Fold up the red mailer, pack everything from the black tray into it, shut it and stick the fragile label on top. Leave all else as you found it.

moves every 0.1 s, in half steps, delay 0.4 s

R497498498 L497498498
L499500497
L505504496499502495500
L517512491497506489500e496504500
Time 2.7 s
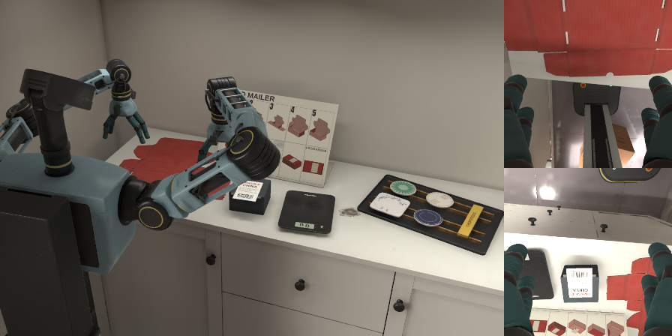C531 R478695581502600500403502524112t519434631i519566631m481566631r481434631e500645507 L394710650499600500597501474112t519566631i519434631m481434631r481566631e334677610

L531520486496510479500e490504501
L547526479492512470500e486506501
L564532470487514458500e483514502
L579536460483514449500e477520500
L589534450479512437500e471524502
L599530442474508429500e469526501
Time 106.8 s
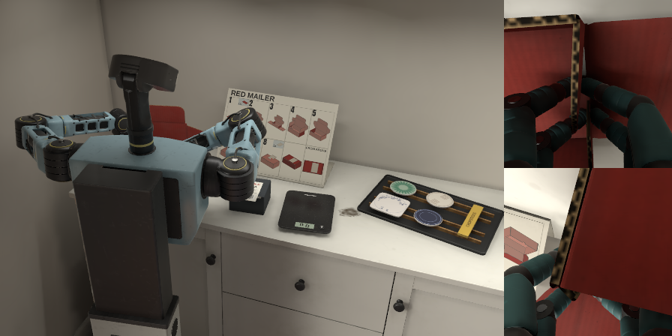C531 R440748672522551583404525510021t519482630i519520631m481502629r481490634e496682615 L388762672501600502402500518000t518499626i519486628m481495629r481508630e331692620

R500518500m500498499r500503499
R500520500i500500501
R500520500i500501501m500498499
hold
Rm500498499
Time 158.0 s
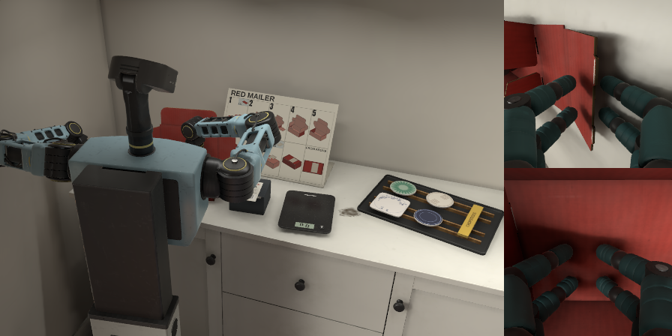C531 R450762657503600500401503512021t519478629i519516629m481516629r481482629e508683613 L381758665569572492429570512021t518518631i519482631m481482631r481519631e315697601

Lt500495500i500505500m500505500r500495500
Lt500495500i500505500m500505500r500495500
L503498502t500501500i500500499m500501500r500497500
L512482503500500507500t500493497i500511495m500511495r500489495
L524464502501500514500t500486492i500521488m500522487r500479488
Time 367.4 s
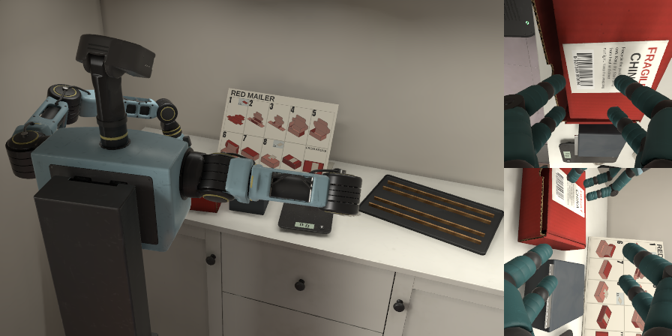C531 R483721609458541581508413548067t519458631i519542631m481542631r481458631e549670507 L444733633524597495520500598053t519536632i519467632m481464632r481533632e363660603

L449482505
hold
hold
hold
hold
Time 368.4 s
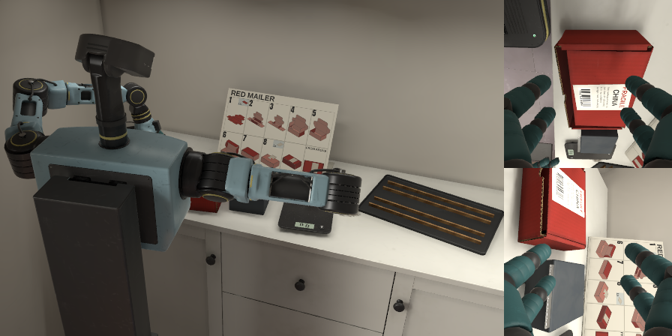C531 R482720609458541581508413548070t519457631i519543631m481543631r481457631e549669507 L421723637524597495521500598070t519543631i519457631m481457631r481543631e344655600

hold
hold
hold
hold
hold
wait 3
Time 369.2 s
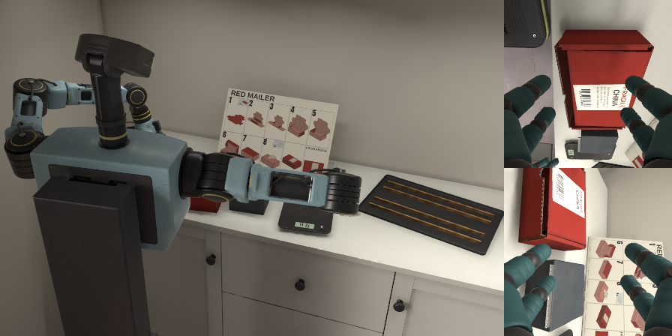C531 R482720609458541581508413548070t519457631i519543631m481543631r481457631e549669507 L421723637524597495521500598070t519543631i519457631m481457631r481543631e344655600

hold
hold
hold
hold
hold
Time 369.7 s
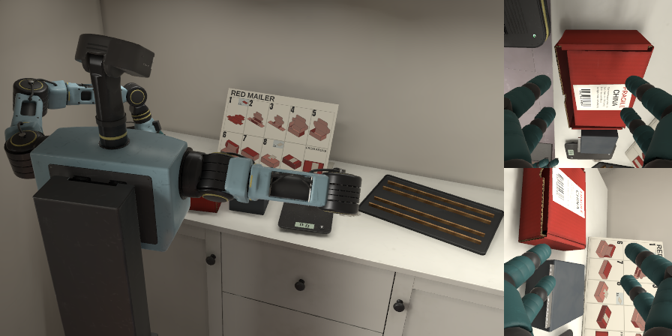C531 R482720609458541581508413548070t519457631i519543631m481543631r481457631e549669507 L421723637524597495521500598070t519543631i519457631m481457631r481543631e344655600

done
